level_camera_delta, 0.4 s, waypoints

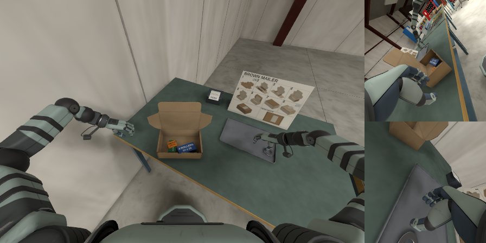R 457 635 348, 0 100 -1, -65 1 76, 52, tips 13 7 104, 17 71 105, 3 72 106, -11 72 102. L -286 532 352, 21 98 1, -97 21 -9, 30, tips 13 -18 104, 18 -61 105, 4 -60 105, -11 -61 102. Base. Head 0 50. Camera 1557, 0 77 64, 100 0 0

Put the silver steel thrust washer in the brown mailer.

R556509499500493500501t500500500i500500500m500500500r500500500 L500500500500502500501t500500500i500500500m500499501r500500500 B500499501 E495496
